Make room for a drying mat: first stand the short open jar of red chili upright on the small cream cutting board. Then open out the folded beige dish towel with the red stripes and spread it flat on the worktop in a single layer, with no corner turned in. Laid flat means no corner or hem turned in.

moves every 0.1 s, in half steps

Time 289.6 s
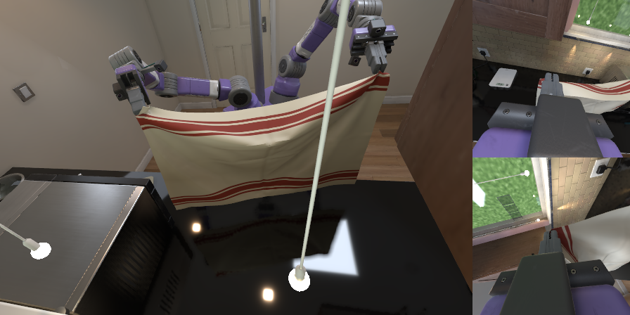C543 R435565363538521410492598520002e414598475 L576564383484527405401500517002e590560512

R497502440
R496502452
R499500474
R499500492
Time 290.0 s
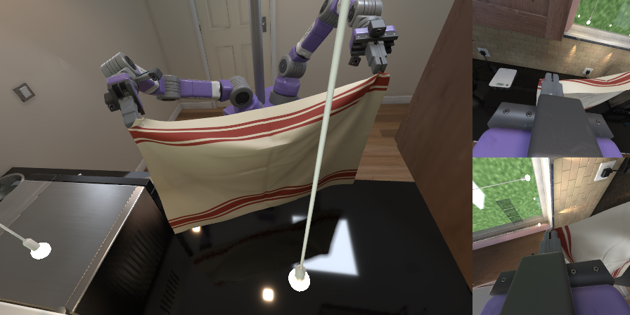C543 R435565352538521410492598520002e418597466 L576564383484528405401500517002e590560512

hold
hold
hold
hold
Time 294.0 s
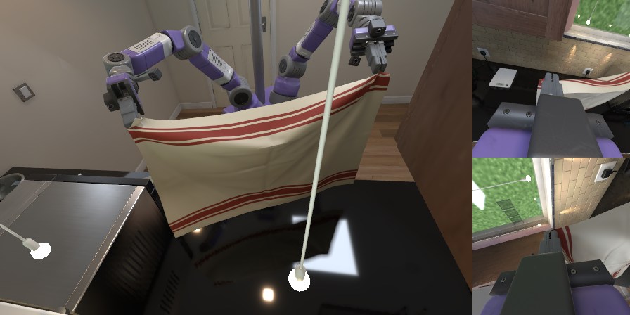C543 R434565352537521410492598520002e447560472 L576564383484528405401500517002e590560512

R500504484500502500500 L503504459486494502500
R500506468500506500500 L508508416472490505500
R499510458500508500500 L509514394468488506500
R497510458500508500500 L511512394466486504500
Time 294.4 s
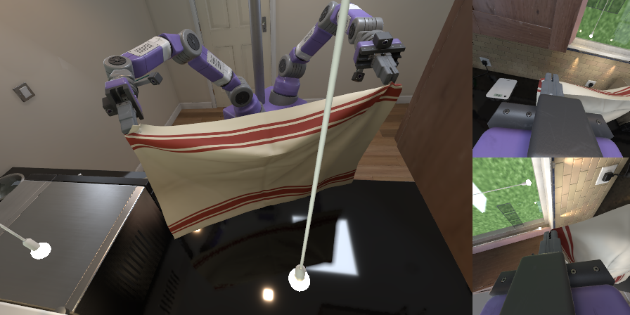C543 R434566347534521408493598520002e445563468 L578566368489512401401499511002e587566501

R497506462498508500500 L510506402464486504500
R498510464498510500500 L508510406466488504500
R498532470500508500500 L506534419480492502500
R501560476500506500500 L504562437496496500500
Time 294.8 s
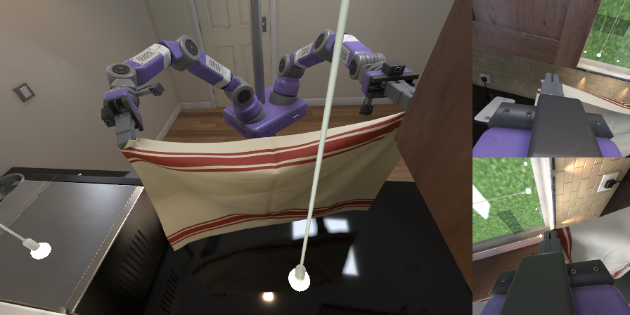C543 R434570339529521406494598520002e443566464 L579570348497491400400498503002e579585481

R499584490500506500500 L506584469512500497500
R499596504500506500500 L504598498526506495500
R498596529500502500500 L499594526532508496500
R498590551500498500500 L498588547532508496500
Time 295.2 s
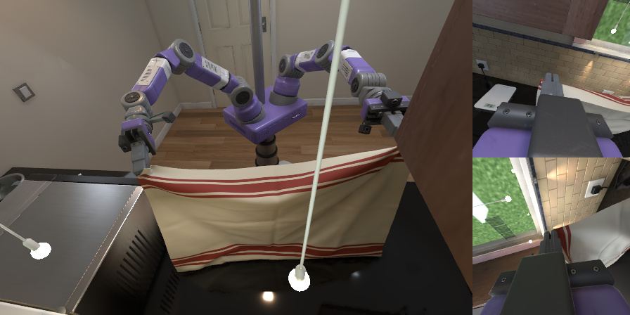C543 R434590339525521406495598520002e437569467 L580590346494507400400500506002e582590479

R495576571500494500500 L497576569528506497500
R498564581500490500500e481494557 L496568579526506497500
R501554574500490500500e530462527 L499554573524506497500
R501544560e555450501 L499546559520504500500
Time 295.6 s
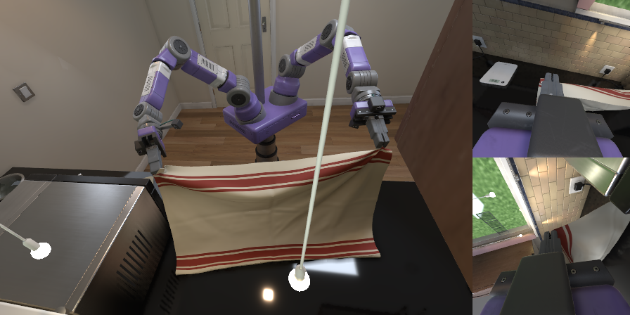C543 R433606356530521407494598520002e434567478 L579605362490527404401501511002e588576491

R499538555500496502500e550462494 L499544553518504500500
R494548565500492500500e536476496 L494550563520506498500
R492558580500490500500e524484497 L492558578524506497500
R497562585500490500500e512492499 L494564581526504497500
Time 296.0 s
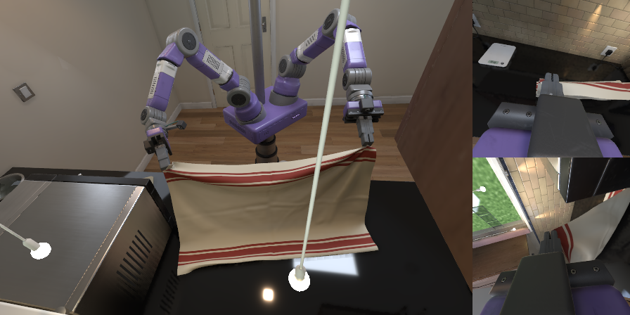C543 R432617370534521408493598520002e442561477 L578616376487541410401500514002e591569500

R499564585500490500500e500500498 L496568579524504497500
R496568581500488500500e489508495 L496570577524504497500
R496568581500488500500e479516495 L496568577524502497500
R496570581500488500500e473522493 L496570577522502495500
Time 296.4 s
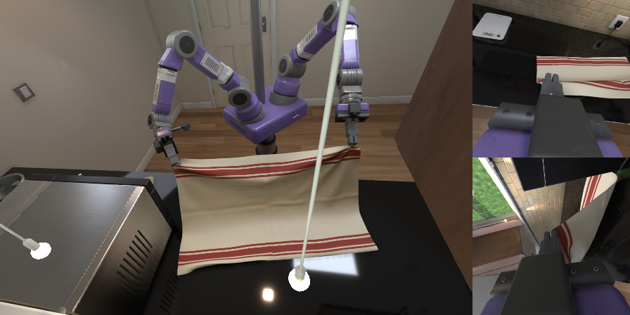C543 R431631389541521411491598519002e440562477 L578632394487557419401500516002e592564508

R496572581500488500500e468528490 L494570577522502495500
R498572579500486500500e466534488 L495572573522500497500
R498574579500488500500e464538486 L497572571522500497500
R498574579502490500500e460544489 L497572569522500497500
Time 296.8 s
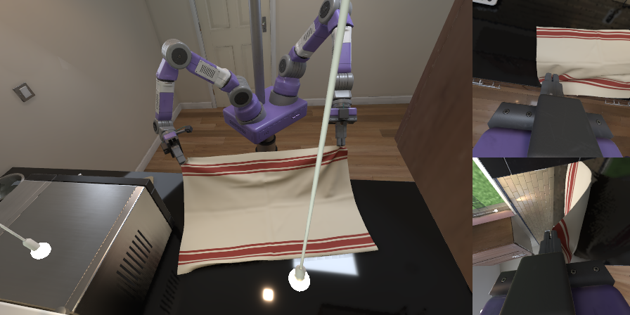C543 R430645404547520414490598518002e433569474 L577645408488568427401500517002e589561511

R498574577502490500500e456548500 L496572567520500498500
R498576577500490500500e452554502 L496574563520500496500
R496576577500492500500e454560500 L497574557520500496500
R495576573500494500500 L497574553520500498500
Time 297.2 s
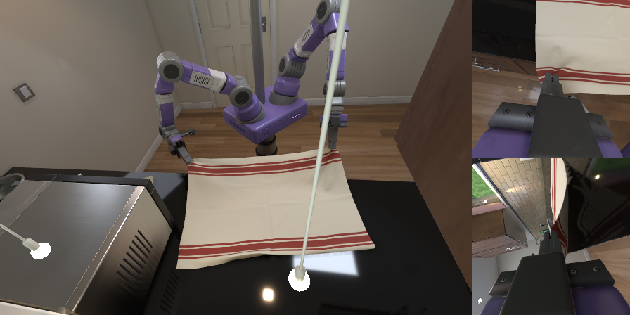C543 R430664424553520418489598517002e423581474 L576664424490579440401500517002e586560509

R497576573502494500500 L499574553520500498500
R497576573e459568513 L498572551520500496500
R497572569500496500500e466570504 L496566547518500496500
R499546542e480546502 L498542529512500499500
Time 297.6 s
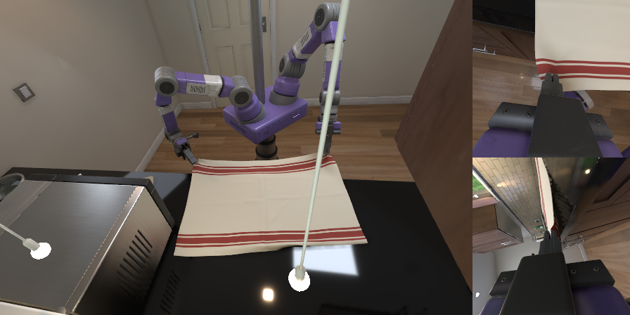C543 R429680440556520420488598517002e414596477 L576679435492587452401500517002e582564502

Re496514499 L501516510
hold
hold
hold
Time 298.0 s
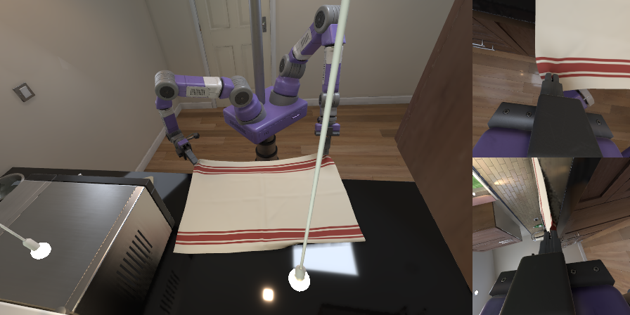C543 R429682442557520420488598517002e413598476 L576681437492588454401500517002e583564501

hold
R500500500 L500500500
hold
hold
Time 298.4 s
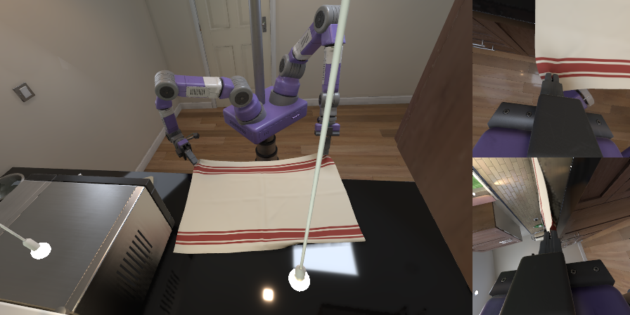C543 R429682442557520420488598517002e413598476 L576681437492588454401500517002e583564501

hold
hold
L500498502
L498486516
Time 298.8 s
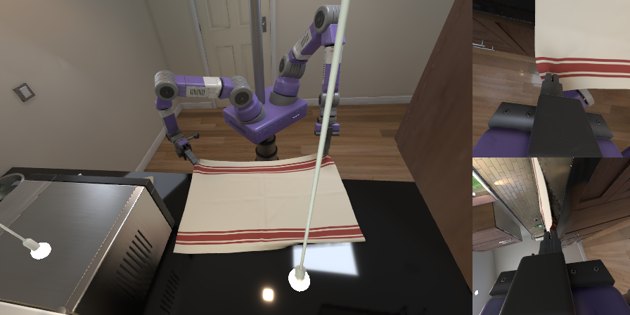C543 R429682442557520420488598517002e413598476 L576681437492588454401500517002e583564501

L498472531
L499466536
L499468536
L498468534
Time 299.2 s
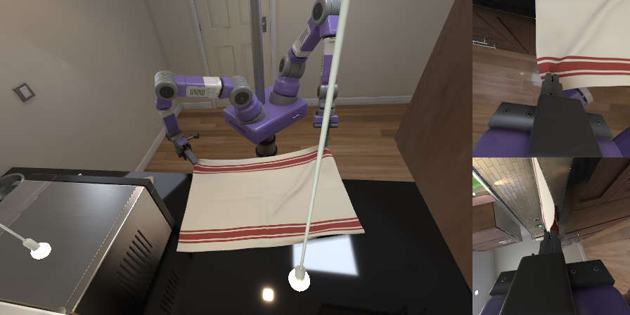C543 R429682442557520420488598517002e413598476 L575675444492588453401500517002e582559510

L498472531
L499484520
hold
L502500500
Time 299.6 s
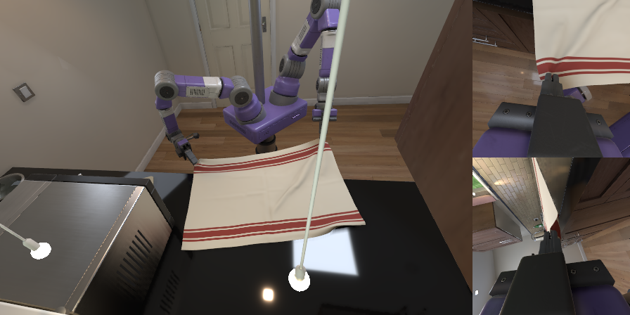C543 R429682442557520420488598517002e413598476 L575671449492588453401500517002e582555516

hold
hold
hold
hold
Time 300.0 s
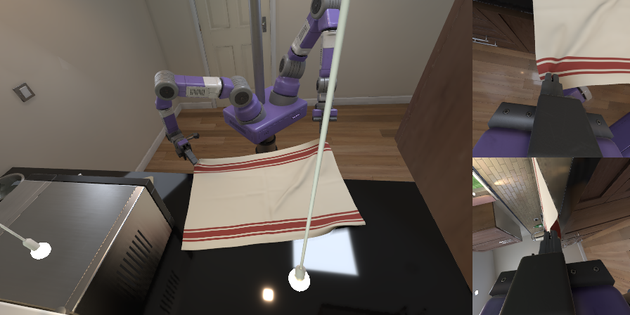C543 R429682442557520420488598517002e413598476 L575671449492588454401500517002e582556516

hold
L494472499496500500500
L490444497492502503500
L486430500491502505500
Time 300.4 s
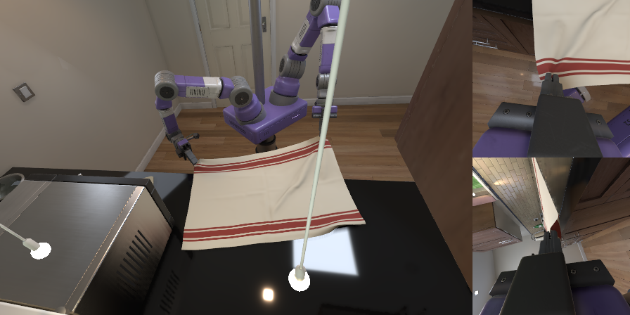C543 R429682442557520420488598517002e413598476 L574665448491587451401499517002e583553522

L488426500489502505500
L486424498488502503500
L486424498488502503500
L486432498489502505500
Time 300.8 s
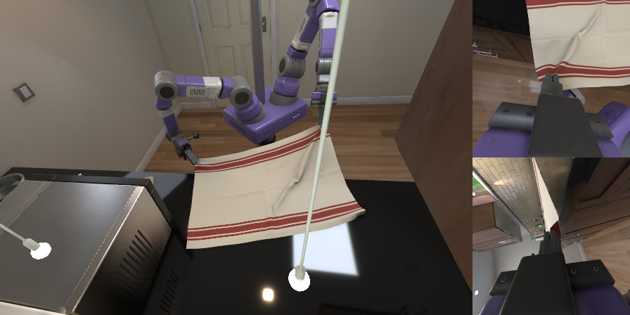C543 R429682442557520420488598517002e413598476 L571648448488582444402498519002e585550537

L490444499491502505500
L494468499
L498490498498500500500
hold
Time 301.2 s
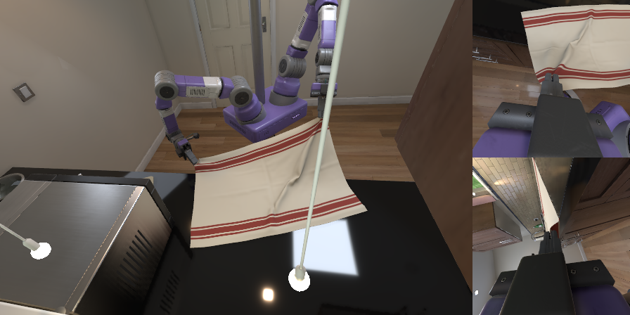C543 R429682442557520420488598517002e413598476 L569640448486579440402497519002e585550543

hold
L500500500
hold
hold
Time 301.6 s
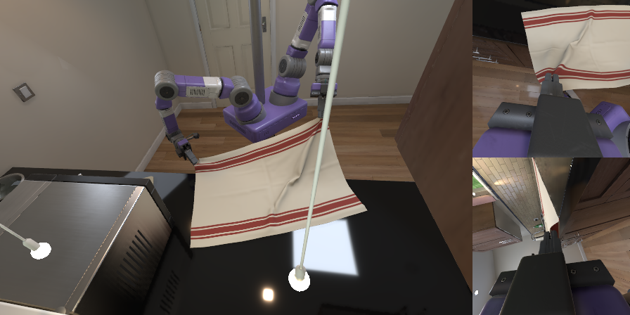C543 R429682442557520420488598517002e413598476 L569640448486579440402497519002e585550543

hold
R500474482500502500500 L502484486496500500500
R501444464500504500500 L504466469490500501500
R504426451500504502500 L505454457486498502500
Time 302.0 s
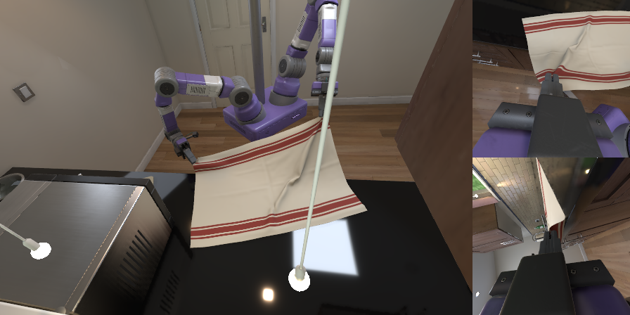C543 R429676438555521419489598517002e416593475 L570636444485577437402497519002e585550543

R503420443500504500500 L506450453484498502500
R501416441500506500500 L506446451484498502500
R503414443500506500500 L506446451484498502500
R503412443500506500500 L506448451484500502500
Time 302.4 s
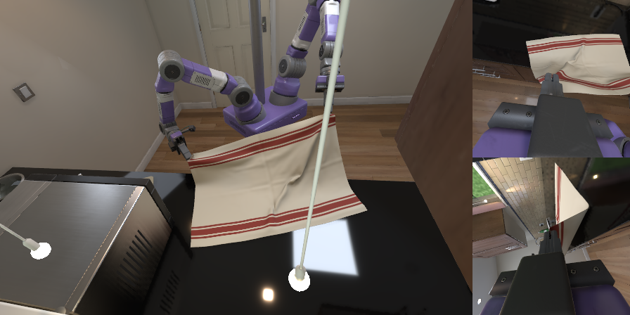C543 R429658425552521417489598518002e428576472 L571625434485568429402498518002e586550542

R503414441500506500500 L506448451484500502500
R501416441498506498500 L506446451484498502500
R501414443498506498500 L506446451482498500500
R501414441500506500500 L506448449482498500500
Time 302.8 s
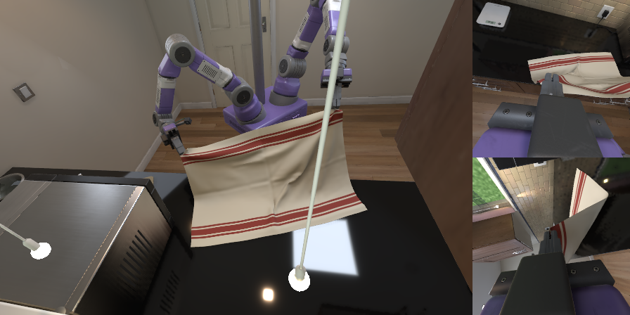C543 R430639412548521415490598518002e441564473 L572613423485559421402499518002e587551539

R503416441500506500500 L505448445482498502500
R502418439500508500500 L507448441482498502500
R502418437498508500500 L506448439482498502500
R502418437498506500500 L506448437480496502500
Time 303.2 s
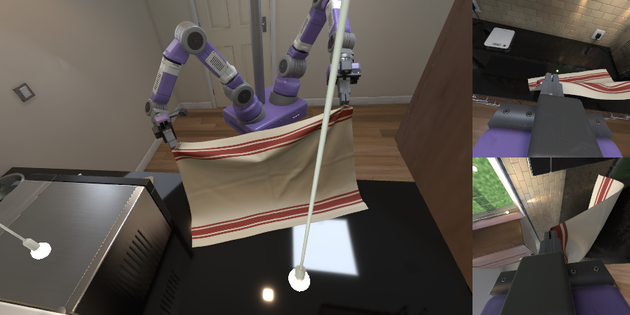C543 R431620399544521413491598519002e452556475 L574602410486548413401500516002e588552532

R502418437500506500500 L506448433478496503500
R502418433500508500500 L507450429478496501500
R502422433500508500500 L509452424478496501500
R502422433498508500500 L508452420476494503500
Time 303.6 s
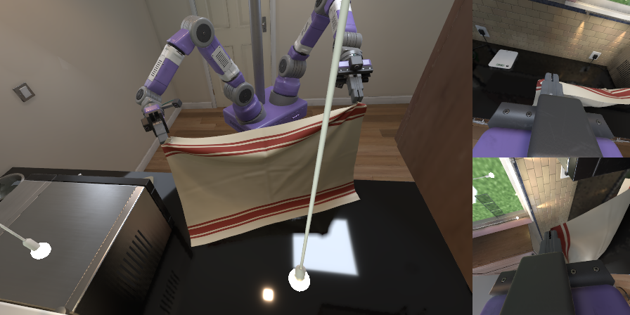C543 R431603384540521411492598520002e458552477 L575591394488533406401501513002e588555522

R501424431498508500500 L508452420476494503500
R501426431500508500500 L508452418476494503500
R503428431500508500500 L508454418476494503500
R503432431500508500500 L508458418474494503500
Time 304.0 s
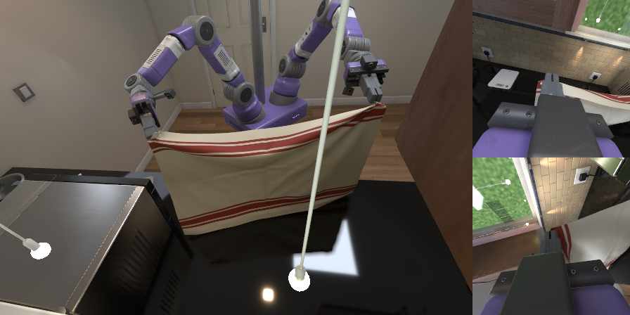C543 R432586369535521409493598520002e459552476 L577580376491516402400500509002e586561508

R501440431500506500500 L508462420474492501500
R501450429498506500500 L508470420474490501500
R499460428498506500500 L504474423474490503500
R501472429500506500500 L505482425472488503500
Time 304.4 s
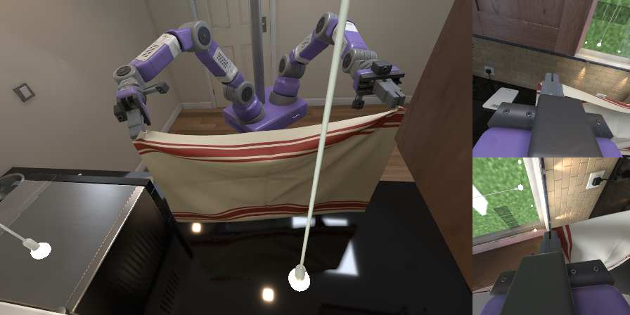C543 R432574353531521407493598520002e455556470 L578573358497497400400500503002e581573492

R503482431 L503488431472488501500
R503490441498504500500e475530463 L501494441476488501500
R502492453e480526470 L504494451480490502500
R498494466e489520473 L500494466484494502500
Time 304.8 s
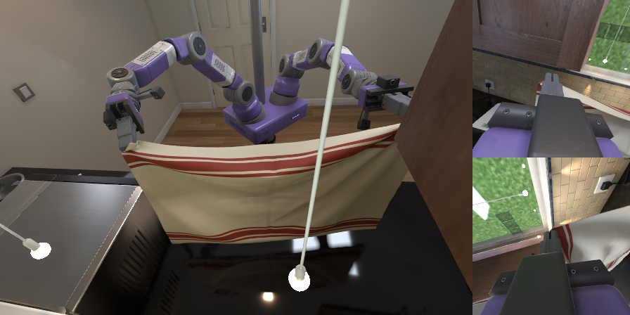C543 R433571340528521406494598520002e450563461 L579571344506479402400498495002e572590476

R502496482e496510484 L502500486492496501500
Re500502498 L502500498
hold
hold
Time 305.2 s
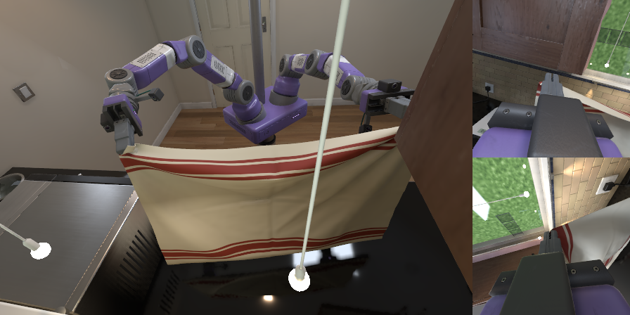C543 R433571337528521406494598520002e450564459 L579571343507476403400497493002e570596473

hold
hold
hold
hold
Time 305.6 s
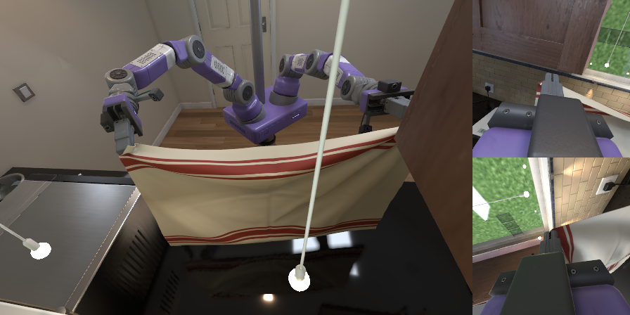C543 R433571337528521406494598520002e450564459 L579571343507476403400497493002e570596473

hold
hold
hold
hold
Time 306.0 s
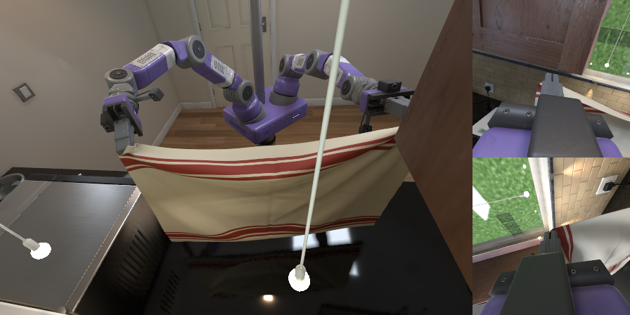C543 R433571337528521406494598520002e450564459 L579571343507476403400497493002e570596473

hold
hold
hold
hold
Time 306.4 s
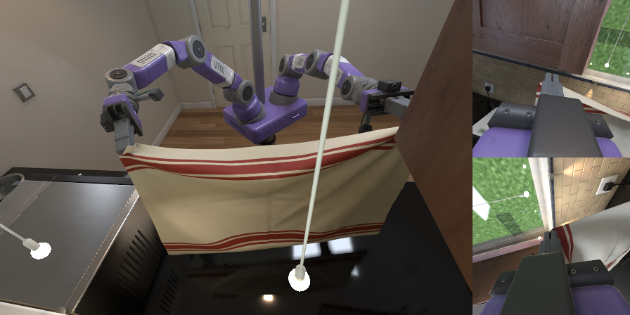C543 R433571337528521406494598520002e450564459 L579571343507476403400497493002e570596473

hold
hold
hold
hold
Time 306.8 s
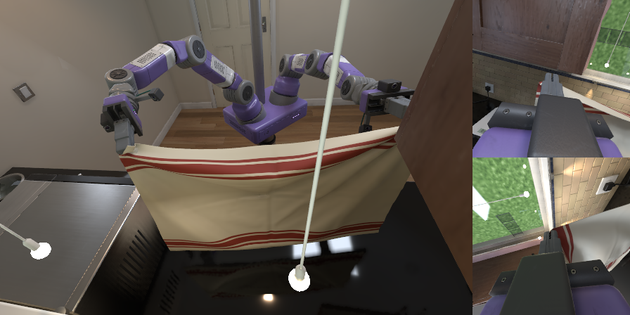C543 R433571337528521406494598520002e450564459 L579571343507476403400497493002e570596473

hold
hold
hold
hold
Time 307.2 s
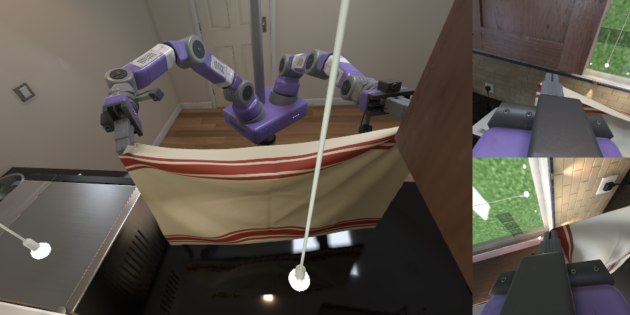C543 R433571337528521406494598520002e450564459 L579571343507476403400497493002e570596473

hold
hold
hold
hold
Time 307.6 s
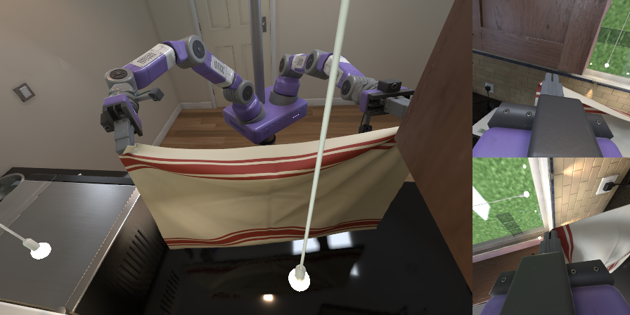C543 R433571337528521406494598520002e450564459 L579571343507476403400497493002e570596473

hold
hold
hold
hold
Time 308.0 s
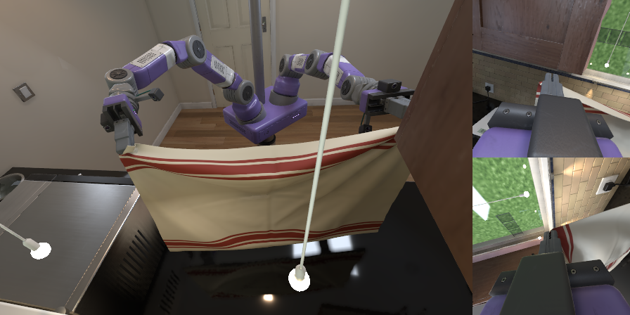C543 R433571337528521406494598520002e450564459 L579571343507476403400497493002e570596473

hold
hold
hold
hold
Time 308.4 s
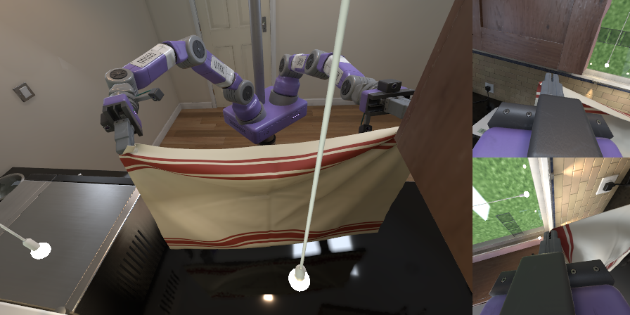C543 R433571337528521406494598520002e450564459 L579571343507476403400497493002e570596473

hold
hold
hold
hold
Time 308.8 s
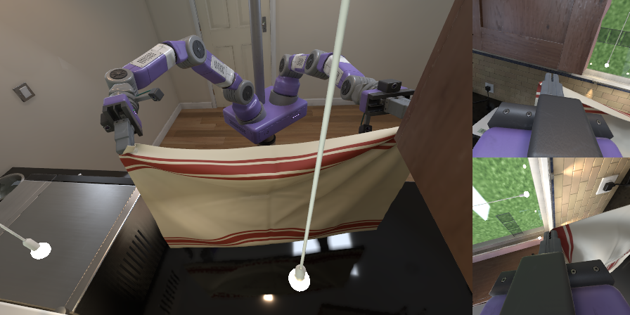C543 R433571337528521406494598520002e450564459 L579571343507476403400497493002e570596473

hold
hold
hold
R501500492498502498500
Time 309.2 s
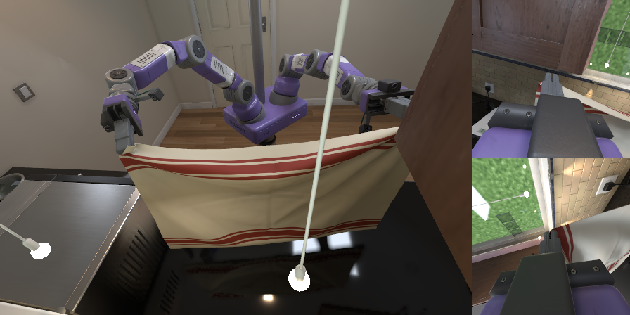C543 R433571337528521406494598520002e450564459 L579571343507476403400497493002e570596473

R502500482496504499500
R501500478496504499500
R501500478496504499500
R501500478494504499500
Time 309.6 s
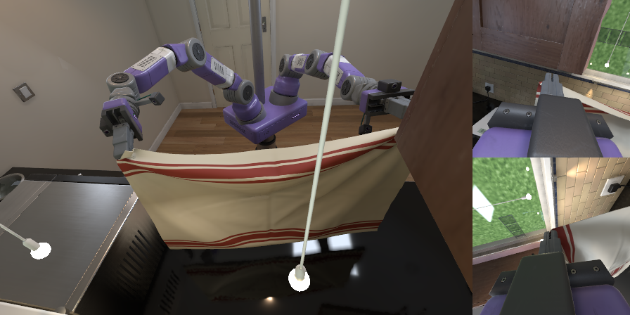C543 R433571333526518405496598517002e449566457 L579571343507476403400497493002e570596473

R501500478494504499500
R501500478494504499500
R501500478494504499500
R501498478494504499500
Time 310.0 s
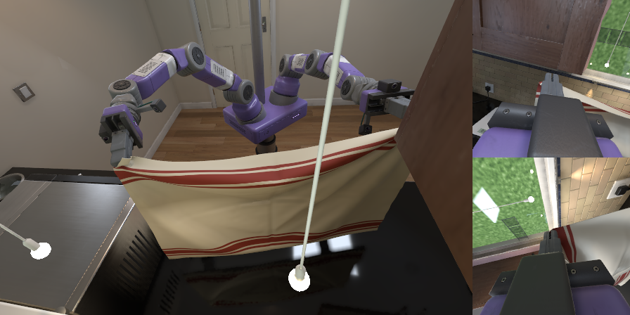C543 R433571328523513403497599512002e449569454 L579571343507476403400497493002e570596473

R501502480496504499500 L500502500
R501522492 L500518502510504499500
R499540506502498500500 L500534504520508498500
R498548512504498501500 L501536510522510497500
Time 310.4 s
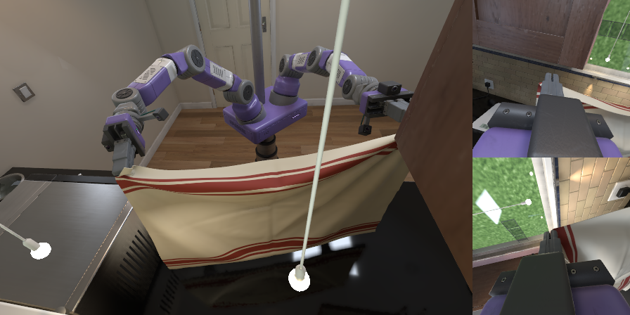C543 R434576326522512403498599511002e448570453 L579575343504483402400499496002e573593475

R498548512504498501500 L499538510520510498500
R498546518 L498536512518510500500
R497542525504498500500 L496534517516508500500
R496532535 L497528525514506498500
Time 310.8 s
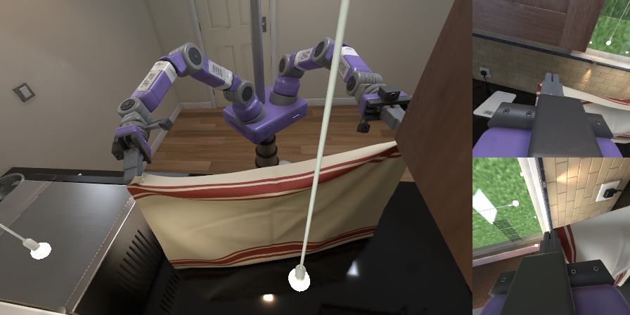C543 R433586330523515404497599514002e446569456 L578583346497497400400500503002e579588479

R495528543502498502500 L496528531512504499500
R496526545 L498528532510504499500
R496526545502498500500 L498526531510504501500
R495528543 L496526529510504501500
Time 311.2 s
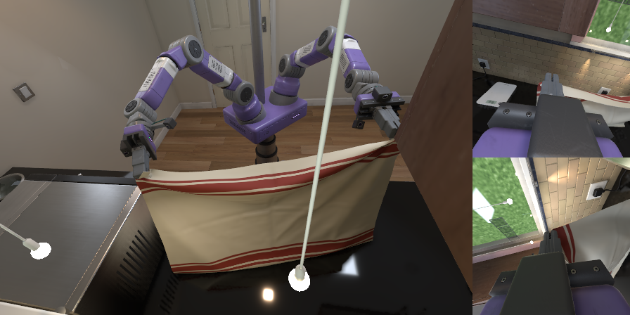C543 R432592340524516404496599515002e447564462 L578589353494505400400500506002e584580486

R494530545502498500500 L496528531510504499500
R493540553504496501500 L495540543516504498500
R492552564504494501500 L493554557522506497500
R493560571502490502500 L490564568526506497500
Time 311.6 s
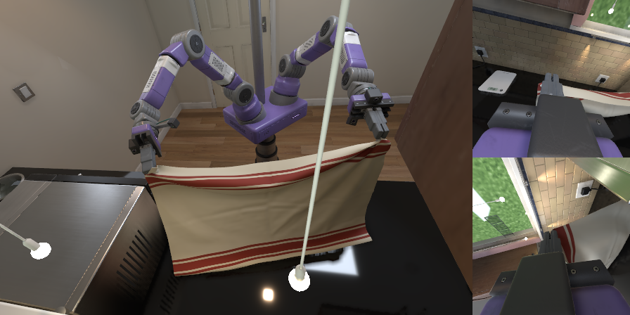C543 R431601351526518405495598517002e449560467 L577598362491517402400500509002e587573493

R491568574502490500500 L491570574528506497500
R491570574502490500500 L489574574530506496500
R489572576502488502500 L491576574532506496500
R491570576504488501500 L489574576532506496500
